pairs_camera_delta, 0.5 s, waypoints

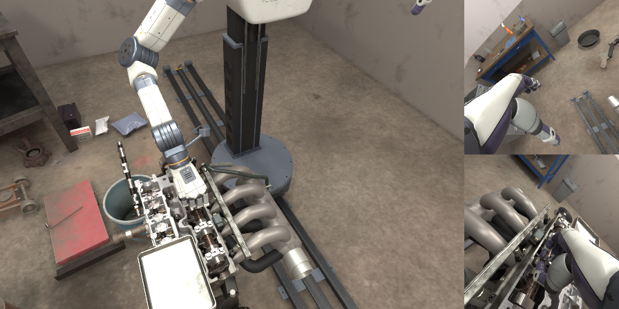R -100 139 874, 1 68 74, 55 61 -57, 0, tips 18 35 106, 19 55 108, 7 43 72, -10 40 64, -21 39 58. L 365 -229 500, 1 68 74, -44 -66 61, 96, tips 15 12 123, 21 -106 124, 4 -106 125, -13 -107 122, -28 -104 102. Base. Camera 1474, -1 -68 -74

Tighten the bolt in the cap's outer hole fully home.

R: position x=-2 y=-1 z=+2 rotation rx=+0.3 ry=+35.5 rz=+39.1 grip=+1 thumb thumb_x=+1 thumb_y=+8 thumb_z=-3 index index_x=+1 index_y=-8 index_z=-4 middle middle_x=+0 middle_y=+0 middle_z=-5 ring ring_x=+0 ring_y=+0 ring_z=-5 little little_x=+0 little_y=+1 little_z=-4 | L: position x=+0 y=+0 z=+0 | base forward=+0 left=+0 turn_left=+0.0
